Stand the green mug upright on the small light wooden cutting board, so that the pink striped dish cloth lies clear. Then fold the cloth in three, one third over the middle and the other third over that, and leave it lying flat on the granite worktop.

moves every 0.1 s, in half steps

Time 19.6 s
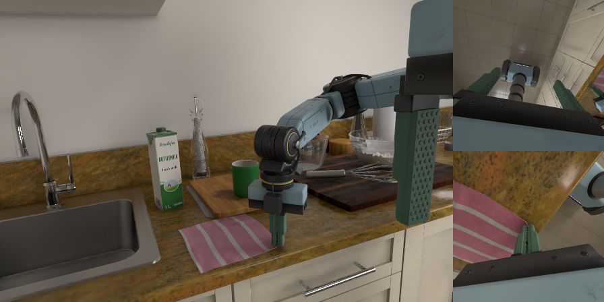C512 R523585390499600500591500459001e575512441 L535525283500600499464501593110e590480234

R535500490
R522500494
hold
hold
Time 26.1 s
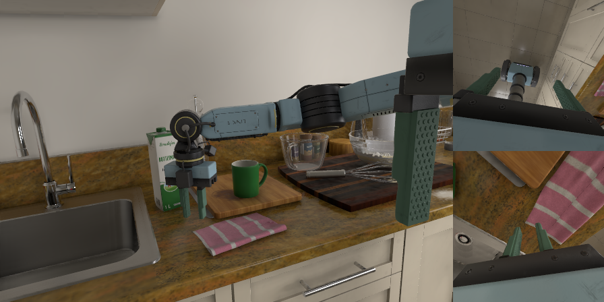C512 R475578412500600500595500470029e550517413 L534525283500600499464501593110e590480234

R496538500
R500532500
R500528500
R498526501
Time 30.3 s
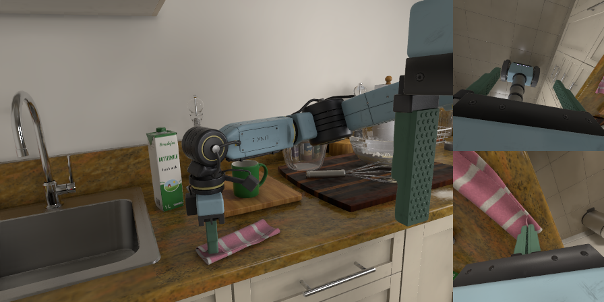C512 R488583384500600500512500401002e555524416 L535525283500600499464501593110e590480234

R502500499500500500527
R501500497
R502500495
R503496492
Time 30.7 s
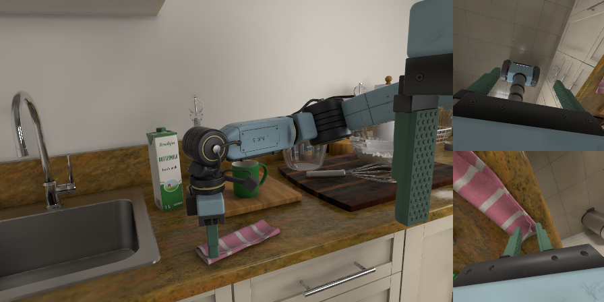C512 R488583383500600500512500401029e555524416 L534525283500600499464501593110e590480234

R505480491
R507460492500500500510
R514438493
R523424492500498500530
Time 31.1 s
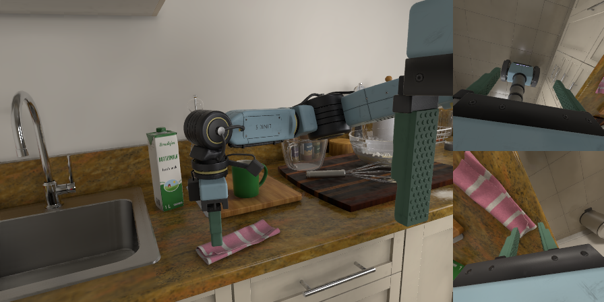C512 R490573382500600500512500401046e555522418 L534525283500600499464501593110e590480234

R532420494
R542420496500500500540
R547424497500500500529
R547428497499500498528
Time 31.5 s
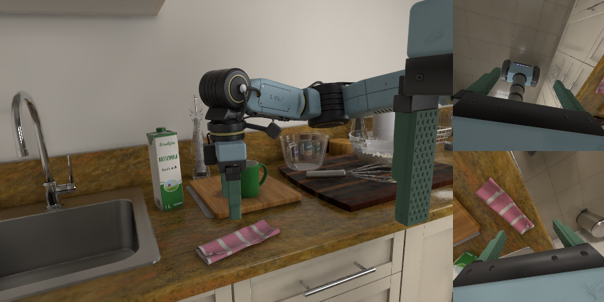C512 R499556381499600500513500401103e557516424 L535525283500600499464501593110e590480234

R539440499
R529458500
R513478500
R504494500500500500500
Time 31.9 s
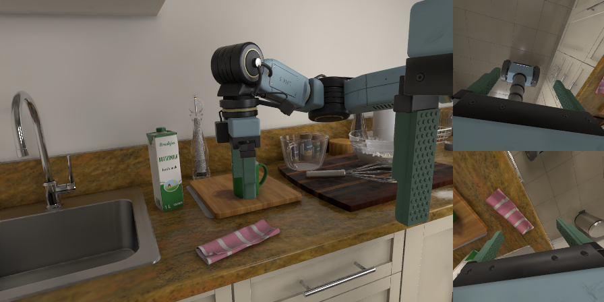C512 R504548381500600500513500401110e559513427 L535525283500600499464501593110e590480234

hold
hold
hold
hold
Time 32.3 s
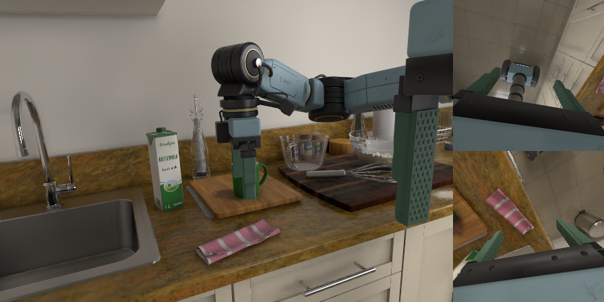C512 R504548381500600500513500401110e559513427 L535525283500600499464501593110e590480234

hold
hold
hold
hold
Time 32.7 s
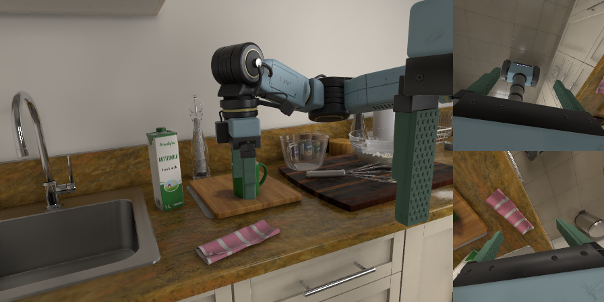C512 R504549381500600500513500401110e559513427 L535525283500600499464501593110e590480234

done
